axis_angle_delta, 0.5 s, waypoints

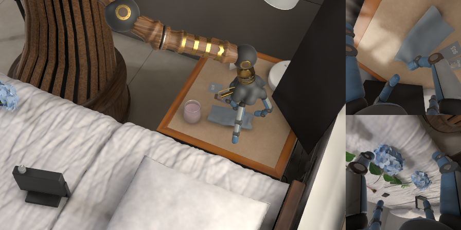R 440 -50 275, 38 20 -91, -4 98 20, 195, tips 0 -110 179, 109 0 179, 0 109 179, -109 0 179. L 127 965 55, 0 18 -98, 0 -98 -18, 35, tips 0 27 163, 146 0 158, 0 -27 163, -143 0 160. Camera 1216 1197 1507, -53 -27 -80, -43 90 -1

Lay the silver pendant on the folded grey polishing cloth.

right rotation: 0.99 0.09 0.13 0.1
left position: -4.1 -3.7 3.2; rotation: -0.27 0.08 -0.96 13.4; gripper: 3.5; thumb: 0.0 -0.1 0.0; index: 0.0 0.0 0.0; middle: 0.0 0.0 0.0; ring: -0.3 0.0 -0.3
